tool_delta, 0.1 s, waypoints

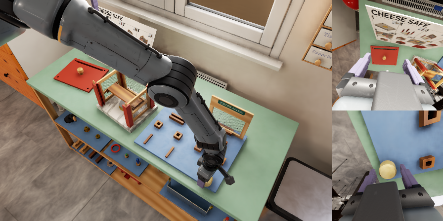R 158 930 393, 0 100 0, 63 0 77, 69. L -393 639 1173, 0 100 0, 84 0 -55, 94. Base. Camera 978, 0 79 62, 100 0 0

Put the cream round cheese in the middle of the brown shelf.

R500499514499500501497 L500500499 B500499501
